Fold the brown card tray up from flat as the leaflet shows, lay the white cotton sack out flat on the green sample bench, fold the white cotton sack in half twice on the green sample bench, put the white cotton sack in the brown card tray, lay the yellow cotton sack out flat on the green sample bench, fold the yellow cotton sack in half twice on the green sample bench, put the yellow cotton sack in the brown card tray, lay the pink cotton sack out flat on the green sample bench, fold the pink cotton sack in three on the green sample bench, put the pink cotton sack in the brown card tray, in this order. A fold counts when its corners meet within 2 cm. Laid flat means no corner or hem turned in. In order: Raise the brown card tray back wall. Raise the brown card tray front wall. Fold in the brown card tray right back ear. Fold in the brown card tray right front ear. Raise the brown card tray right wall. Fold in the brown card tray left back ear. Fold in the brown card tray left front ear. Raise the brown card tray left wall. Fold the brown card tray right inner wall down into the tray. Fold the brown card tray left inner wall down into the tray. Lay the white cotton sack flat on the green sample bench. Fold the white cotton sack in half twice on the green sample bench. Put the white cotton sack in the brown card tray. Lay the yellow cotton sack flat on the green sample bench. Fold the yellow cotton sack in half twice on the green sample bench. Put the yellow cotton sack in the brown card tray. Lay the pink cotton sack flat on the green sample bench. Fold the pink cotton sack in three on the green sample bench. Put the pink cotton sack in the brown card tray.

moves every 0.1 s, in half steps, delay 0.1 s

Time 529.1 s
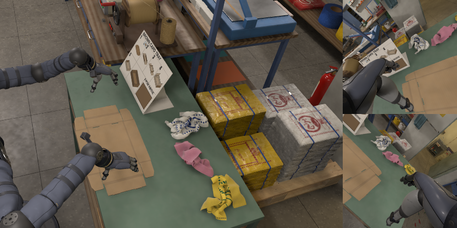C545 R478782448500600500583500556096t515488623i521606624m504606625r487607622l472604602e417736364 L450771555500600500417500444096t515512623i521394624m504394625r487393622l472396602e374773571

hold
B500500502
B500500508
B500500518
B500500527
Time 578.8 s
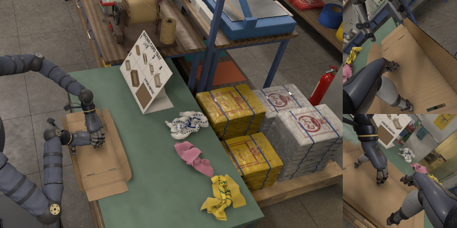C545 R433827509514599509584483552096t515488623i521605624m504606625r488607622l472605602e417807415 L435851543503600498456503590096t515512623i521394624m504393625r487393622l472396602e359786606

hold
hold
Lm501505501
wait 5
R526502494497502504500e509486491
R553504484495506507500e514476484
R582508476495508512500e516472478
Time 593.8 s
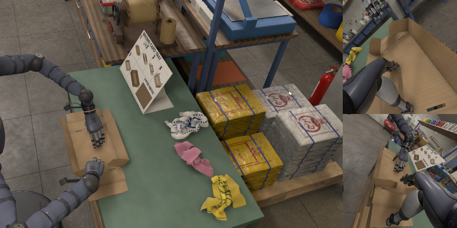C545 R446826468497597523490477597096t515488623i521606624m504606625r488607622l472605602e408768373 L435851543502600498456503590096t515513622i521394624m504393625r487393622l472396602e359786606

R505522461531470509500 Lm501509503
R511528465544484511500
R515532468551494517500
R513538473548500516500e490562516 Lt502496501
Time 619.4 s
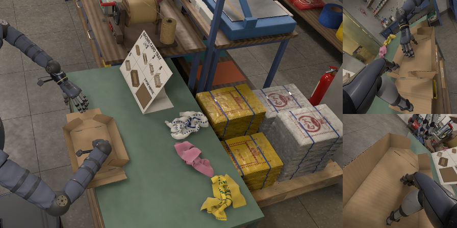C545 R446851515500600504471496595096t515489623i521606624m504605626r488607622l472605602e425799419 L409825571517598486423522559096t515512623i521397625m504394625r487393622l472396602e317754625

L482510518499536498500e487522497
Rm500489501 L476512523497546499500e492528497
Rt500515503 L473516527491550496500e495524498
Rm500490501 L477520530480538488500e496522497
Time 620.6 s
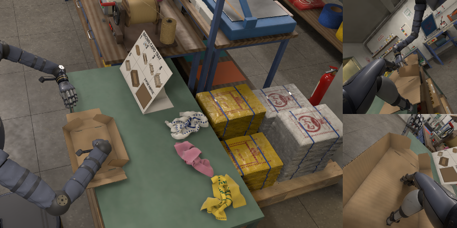C545 R446851516500600504471497596096t515489623i521606624m504605625r488607622l472605602e425799420 L397838583532571437468570563096t515512623i521397625m504394625r487393622l472396602e311782619

Rt500513503 L513554482e508552476
L515538477e505538479
Rt500512503m500493502 L517516471e499526485
L518496469e495516489
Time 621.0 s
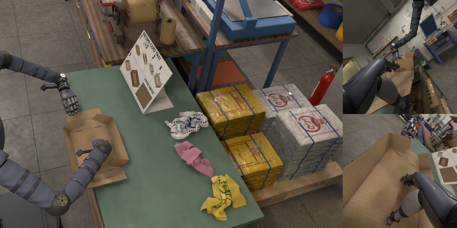C545 R446851515500600504471496595096t515489624i521606624m504605626r488607622l472605602e425799419 L399847579532570437469571563096t515512623i521396625m504394625r487393622l472396602e313793614

Rt500511503 L515474477e487506496
L512456485e482496500
Rm499494502 L511446486e479496499
L513444482e482500496
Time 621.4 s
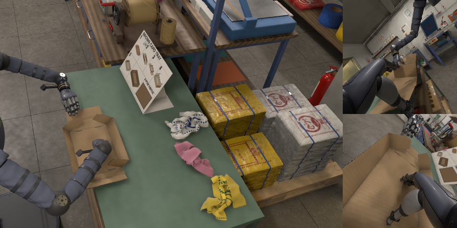C545 R446851516500600504471496595096t515489623i521606624m504605626r488607622l472605602e425799419 L401840574532571437468571563096t515515622i521396625m504394625r487393622l472396602e311795613

Rt501510503m499495502 L515444477t501496501e486506494
L518446473t501495502e492502497
L519450468
Rm500496501 L523456461t501495501
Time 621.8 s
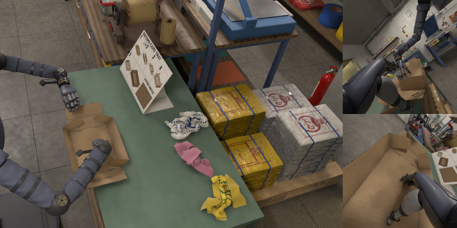C545 R446851515500600504470496595096t515489623i521606624m504605626r488607622l472605602e425799419 L403828569532571437468570563096t515514622i521396625m504394625r487393622l472396602e308795612

Rt501509502 L525464456t501495501
L526470451
L527476448t500496501
Rm499497502 L527484448t500496501
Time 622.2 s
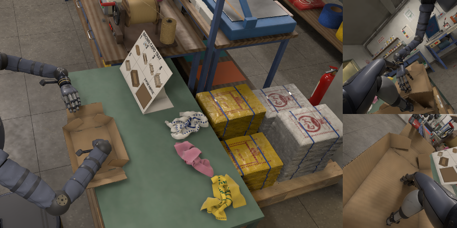C545 R446851516500600504471497595096t515488623i521606624m504605625r488607622l472605602e425799420 L407820559532571437468570564096t516512623i521396625m504394625r487393622l472396602e310795613

L523490461t500496501
L513496482t500496501
Rt501509503m499497502 L499502516t500498500e490490507
L488508547t500498500e478482509
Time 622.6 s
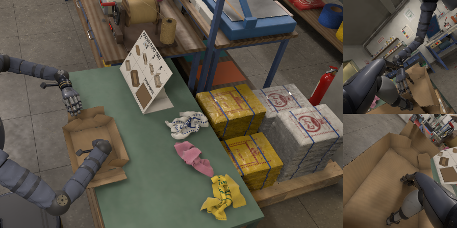C545 R446851515500600503470497595096t515489623i521606624m504605625r488607622l472605602e425799420 L410818552532571437468571563096t515510623i521396625m504394625r487393622l472396602e314797612

Rm499498502 L481512564e472482507
Rt501508502 L478514567e472482507
L477508570
Rt501507502 L477500570
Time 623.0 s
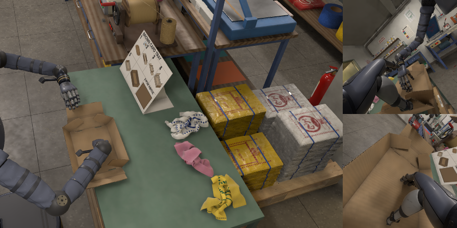C545 R446851515500600504470496595096t515489623i521606624m504605626r488607622l472605602e425799420 L405819565532571437468571563096t515509623i521396625m504394625r487393622l472396602e309793614

Rm499499501 L481488559t500501500
L488480542t500503500e485492501
Rt501506502 L497488521t500504500
L504500507t500502500
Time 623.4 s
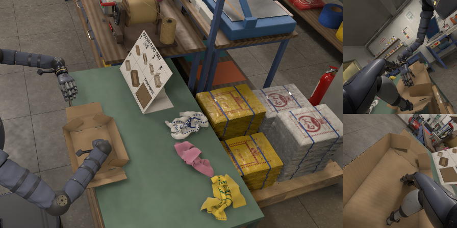C545 R446851515500600504470496595096t515489623i521606624m504605625r488607622l472605602e425799420 L400816576532570437469571563096t515511623i521396625m504394625r487393622l472396602e304789615

Rm500500501
hold
Rt501505501
L505502502
hold
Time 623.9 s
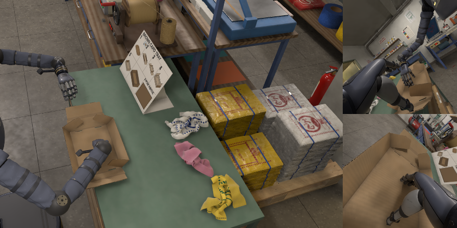C545 R446851515500600504471496596096t515489623i521606624m504605625r488607622l472605602e425799420 L400816576532571437468571563096t515512623i521396625m504394625r487393622l472396602e304789615

Rm499501501
Rt501505502
hold
hold
Rm499502501 Lt510493502i501494498m500498500
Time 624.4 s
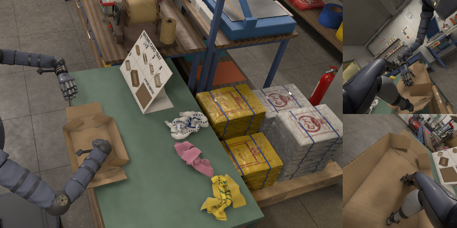C545 R446851515500600504470496595096t515489623i521606624m504605625r488607622l472605602e425799420 L400816576532571437468571563096t515512623i521396625m504394625r487393622l472396602e304789615

Rt501504501 Lt541469500i502483492m500487498r499495498l499499499
Lt558439484i504469481m500475494r498486495l496494496
Lt545416464i504470479m500463483r497472485l492488490
Rt501504501m499503501 Lt503414453i503480483m500468480r496470481l490485487
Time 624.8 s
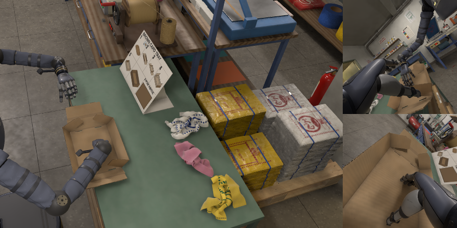C545 R446851515500600504471496595096t515489623i521606624m504605625r488607622l472605602e425799420 L400816576532571437468571563089t556484623i523380617m504380623r487387620l471396602e304789615

Lt482443466i502492492l492488488
Li501496496m500491492r498490490
Lt488492496i501498498r499497496
Rt501503501 Lt494497499i501496494r500497496l499496496
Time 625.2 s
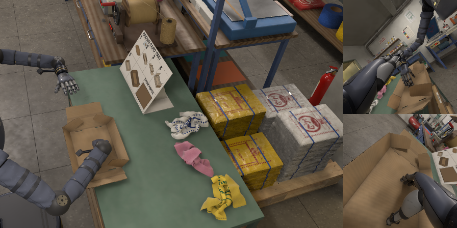C545 R446851515500600504470496595096t515489623i521606624m504605625r488607622l472605602e425799420 L400816576532571437468571563030t561399576i526361603m504348603r483357601l462382591e304789615

Rm499504501 Lr500497496
Ll499497496
Rt501504500m499504500 Ll500500499
Rt501505501
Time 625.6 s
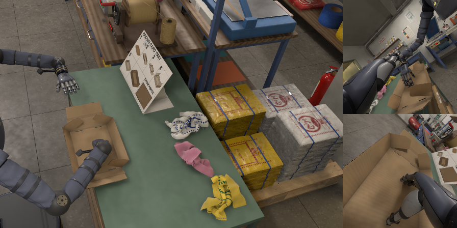C545 R446851515500600504470496595096t515489623i521606624m504605626r488607622l472605602e425799420 L400816576532571437468571563029t555396575i527359601m504346602r483358601l461379588e304789615

Ll499497496
Rt502505501m499504500
Rt501504500
hold
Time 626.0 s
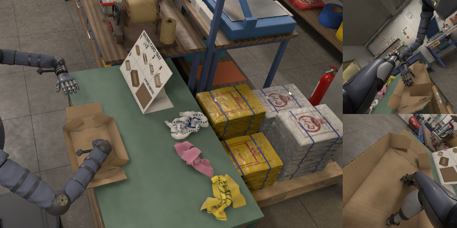C545 R446851515500600503471497596096t515488623i521606624m504606625r488607622l472605602e425799420 L400816576532571437468571563029t555396575i527359601m504346602r483358601l461380589e304789615

Rm499504501
Rt502504502
Rt502504502
hold
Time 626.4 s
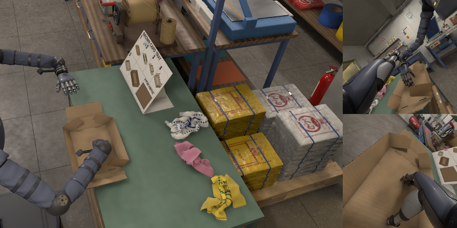C545 R446851515500600503470497595096t515489622i521606624m504607625r488607622l472605602e425798420 L400816576532571437468571563029t555396575i527359601m504346602r483358601l461380589e304789615

Rt501503500
hold
Rm498504500
hold
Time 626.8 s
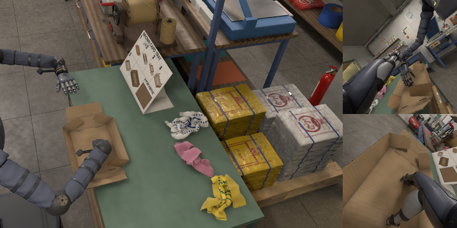C545 R446851515500600504470497595096t515488622i521606624m504606626r488607622l472605602e425799420 L400816576532571437468571563029t555396575i527359601m504346602r483358601l461380589e304789615

hold
Rt502503501
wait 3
L513510495501490502500e490510494
L522520486503480505500e482518487
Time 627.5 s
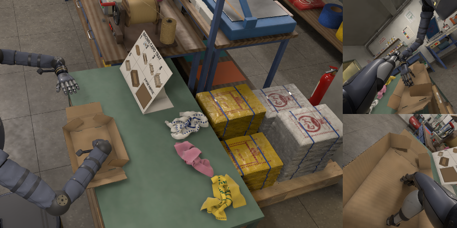C545 R446851515500600503470497595096t515488622i521606624m504606625r488607622l472605602e425799420 L400816576532571437468571563029t555396575i527359601m504346602r483358601l461380589e304789615

L531528477505470506500
L539534471508460507500
Rt502504501 L542538467506456508500
L542538467506456508500
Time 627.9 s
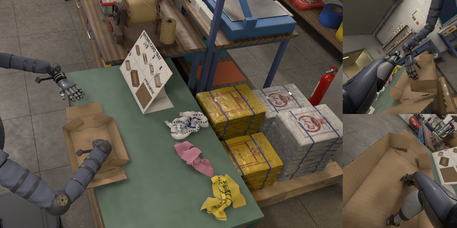C545 R446851515500600503470497595096t515488622i521606624m504606625r488607622l472605602e425799420 L406821572541575448452567557029t555396575i527359601m504346602r483358601l461380589e300792613

L543538469508458507500e506488508
L543536469508460507500e525470523
Rm499503501 L534526478505470506500e535466525
L523518488504482503500e533470521
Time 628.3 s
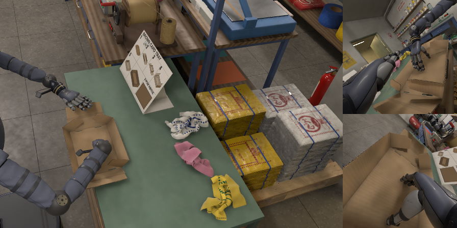C545 R446851515500600503470497595096t515489622i521606624m504607625r488607622l472605602e425798420 L415830564550580468431560541029t555396575i527359601m504346602r483358601l461380589e302789615

L518514491503488501500
L519514488501490502500
L519514493501490502500
L518516500502490504500e545460518
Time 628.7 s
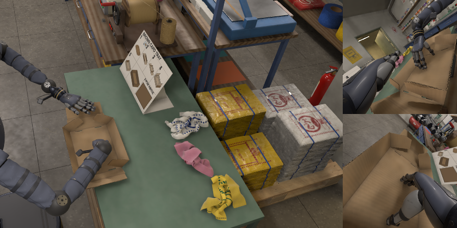C545 R446851515500600503470497595096t515489622i521606624m504607625r488607622l472605602e425799420 L419832562552581474427559535029t555396575i527359601m504346602r483358601l461380589e310781619

L515516499502490504500e542470512
L517516498502488504500
L529532490502484508500
L544550484504478512500
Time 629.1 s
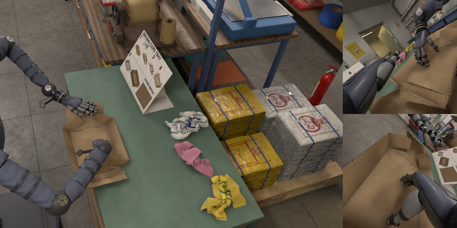C545 R446851515500600503470497595096t515489622i521606624m504607625r488607622l472605602e425799420 L422836561553582480423557529029t555396575i527359601m504346602r483358601l461380589e319776622

Rm499503500 L542558490504484512500
L528552497505494509500
L513538503504500507500
L504526503501502506500
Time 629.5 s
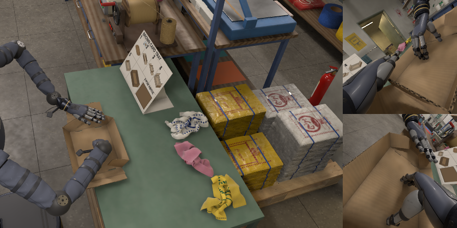C545 R446851515500600503470497595096t516489622i521606624m504607625r488607622l472605602e426799420 L428846559548587487417550523029t555396575i527359601m504346602r483358601l461380589e332779620

L504516503
L504512503t500499499l500499498
Ll500499498
hold
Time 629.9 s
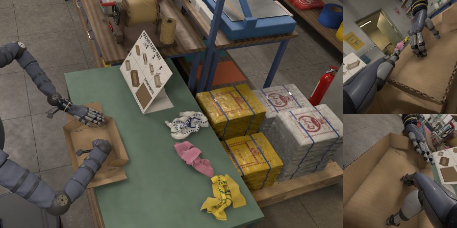C545 R446851515500600503470497595096t515489622i521606624m504607625r488607622l472605602e426799420 L428848560547587487416549524028t555396574i527359601m504346602r483358601l461378586e333780619

Lt501500500l499499497
Lt502501500l499499497
Rm499502501 Lt500500501l499502501
Ll499499497
Lt501500500l499499497
L502510504499502503500t500500499l499498495
L500514504501504506500t500500499l499498495
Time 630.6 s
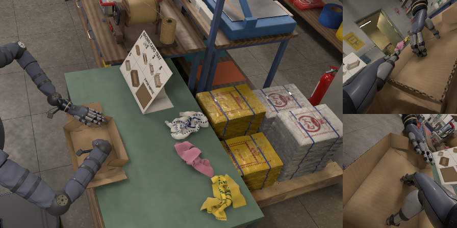C545 R446851515500600503470497595096t515489622i521606624m504607625r488607622l472605602e426799420 L428848560547587487416549524029t556396574i527359601m504346602r483358601l460377586e333780619

L496520506500506509500t499500500l499498494
L495524507501506511500t498499501r499497497l500500497
Rm499502501 L494524510502506513500r499497496l500500496
L493522508502506513500r499497495
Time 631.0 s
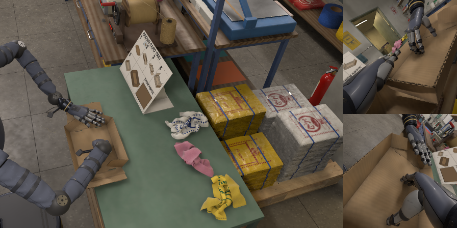C545 R446851515500600503470497595096t515489622i521606624m504607625r488607622l472605602e426799420 L426851561543589487415545527028t556396574i527359601m504346602r483357600l459374579e334778620

L494520505503506510500t500501500r500498497l501500500
L496518505502504508500r500500499l501502503
Lt501501500r500501501l501503505
L499512498t502501500l500503506
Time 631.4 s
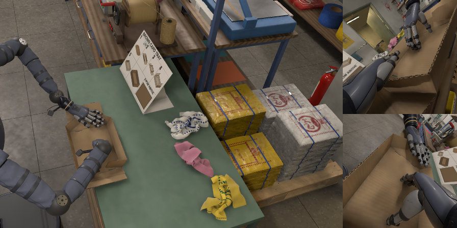C545 R446851515500600503470497595096t515489622i521606624m504607625r488607622l472605602e426799420 L425853562537592487413539531028t554396574i527359601m504346602r482354596l459372575e335775620

Lt504501500l500503505
Ll500502504
L501510497500500500500l500502503
Lt499500500l501502504
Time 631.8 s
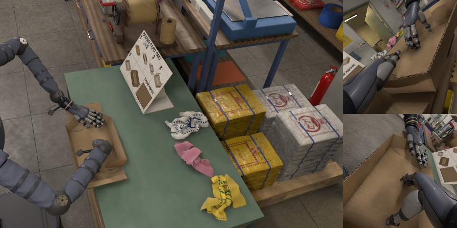C545 R446851515500600503470497595096t515489622i521606624m504607625r488607622l472605602e426799420 L424853563535593487413537532029t557397574i527359601m504346602r482355597l460376582e336774620

hold
Lt499499500
L503506496t502500500
L504498495499498494500t501500500
